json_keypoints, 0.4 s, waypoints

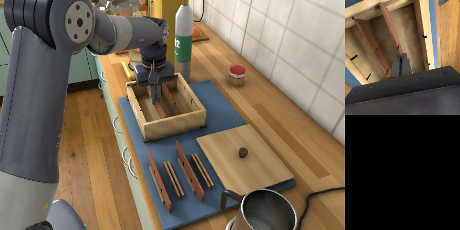R 501 289 982, 0 0 -100, -97 22 0, 3. Camera 184 -292 1499, 41 63 -66, 84 -54 1
{"arm": {"points": [501.4, 289.7, 1101.7, 512.6, 286.7, 981.7, 489.9, 291.9, 981.7]}}

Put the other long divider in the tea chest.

{"arm": {"points": [501.2, 289.2, 1099.3, 510.7, 286.8, 979.3, 491.2, 291.2, 979.3]}}
